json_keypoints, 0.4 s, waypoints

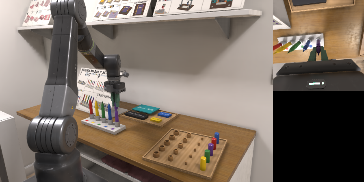R 523 183 149, 0 0 -100, 0 -100 0, 14. Base. Camera -267 -615 529, 74 61 -27, 63 -78 -4
{"arm": {"points": [523.6, 182.8, 269.0, 523.4, 199.8, 149.0, 523.5, 165.5, 149.1]}, "base": [0.0, 0.0, 0.000]}

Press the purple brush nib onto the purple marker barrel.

{"arm": {"points": [525.1, 183.9, 263.0, 525.0, 194.0, 143.0, 525.0, 173.7, 143.1]}, "base": [0.3, 0.0, 0.000]}
